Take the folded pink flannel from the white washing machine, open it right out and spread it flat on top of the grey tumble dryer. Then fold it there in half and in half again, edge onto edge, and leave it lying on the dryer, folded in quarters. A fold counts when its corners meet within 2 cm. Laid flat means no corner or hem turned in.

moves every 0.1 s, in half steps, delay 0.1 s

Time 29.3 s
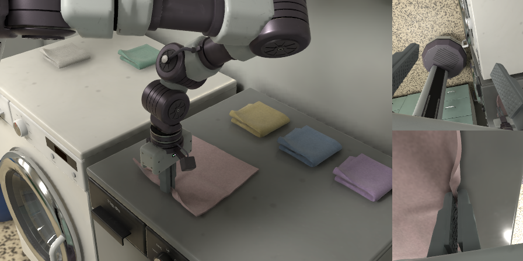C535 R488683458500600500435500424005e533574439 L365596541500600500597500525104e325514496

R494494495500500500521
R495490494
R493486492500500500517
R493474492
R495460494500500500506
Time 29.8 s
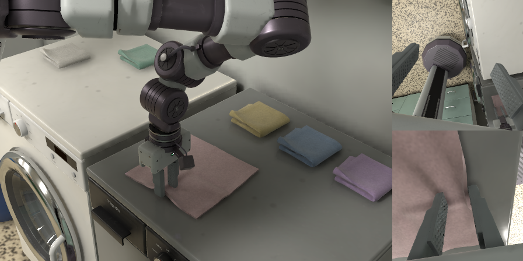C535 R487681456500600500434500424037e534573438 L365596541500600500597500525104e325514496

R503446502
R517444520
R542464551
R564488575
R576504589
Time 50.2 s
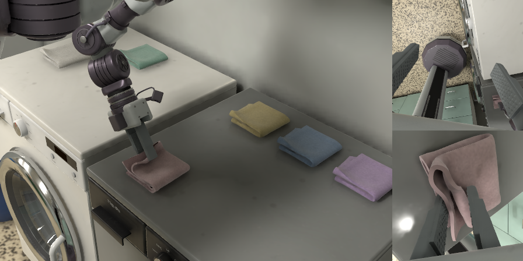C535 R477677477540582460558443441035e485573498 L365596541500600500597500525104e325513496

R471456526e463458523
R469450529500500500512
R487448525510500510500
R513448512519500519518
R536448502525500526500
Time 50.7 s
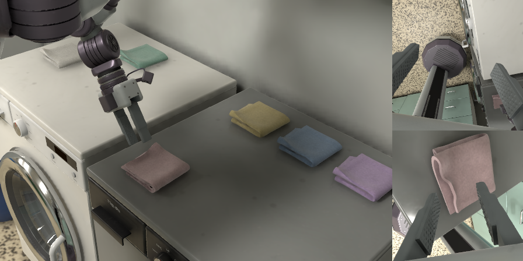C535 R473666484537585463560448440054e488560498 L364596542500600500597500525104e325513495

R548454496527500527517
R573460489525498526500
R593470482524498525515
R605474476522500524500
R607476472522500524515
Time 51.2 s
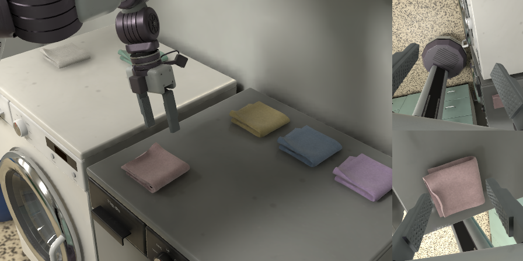C535 R490657482517597484570477432082e522550467 L365596541500600500597500525104e325513495

R607476470523500522500e598540287
R601476471522500521500e564556296
R567484477513500512500
R524494491506500505500
R500496500
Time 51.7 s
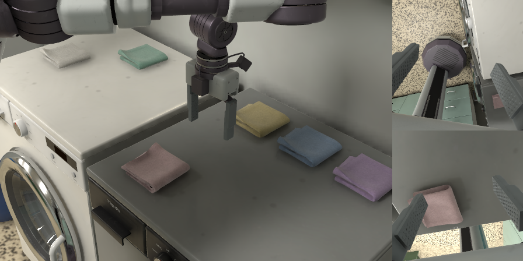C535 R512652476500600500572500430094e537559428 L365596540500600500597500525104e325514496

R496498502
hold
hold
hold
R499496494
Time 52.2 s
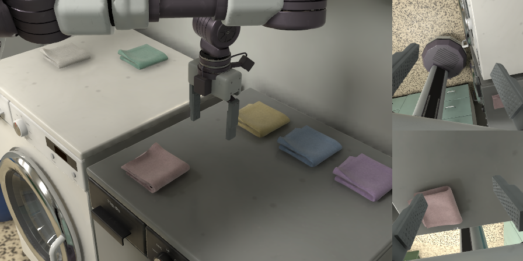C535 R512652477500600500572500430094e537559427 L365596541500600500597500525104e325513496

hold
hold
hold
hold
hold
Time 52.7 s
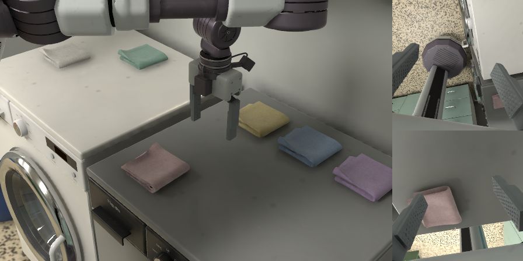C535 R512652477500600500572500430094e537559427 L365596541500600500597500525104e325514496

hold
hold
hold
hold
hold
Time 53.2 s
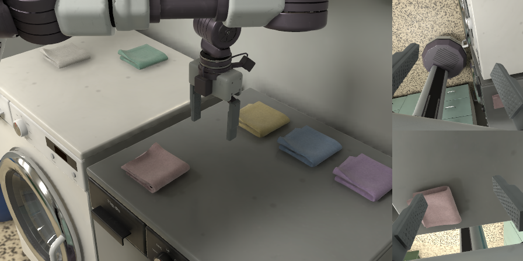C535 R512652476500600500572500430094e537559427 L365596541500600500597500525104e325514496

hold
hold
hold
hold
hold
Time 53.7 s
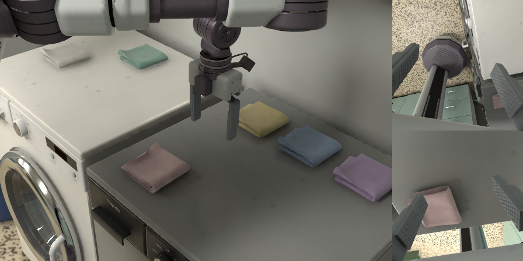C535 R512652476500600500572500430094e537559427 L365596541500600500597500525104e325514496

done
